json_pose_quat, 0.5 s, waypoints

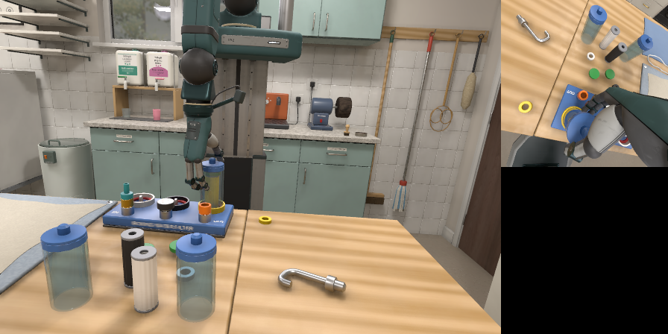R 452 -66 124, -51 32 -80, 68 -42 -60, 67, tips 16 6 124, 21 88 126, 4 89 126. Base. Camera 1137 -36 325, -96 9 -26, 8 100 5
{"arm": {"position": [0.452, -0.066, 0.124], "rotation": [0.276, -0.830, -0.460, 0.152], "gripper": 0.067, "thumb": [0.016, 0.006, 0.124], "index": [0.021, 0.088, 0.126], "middle": [0.004, 0.089, 0.126]}, "base": [0.000, 0.000, 0.000]}

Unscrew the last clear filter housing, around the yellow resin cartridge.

{"arm": {"position": [0.448, -0.064, 0.124], "rotation": [0.149, -0.443, -0.838, 0.281], "gripper": 0.052, "thumb": [0.014, 0.018, 0.124], "index": [0.021, 0.080, 0.126], "middle": [0.004, 0.082, 0.125]}}
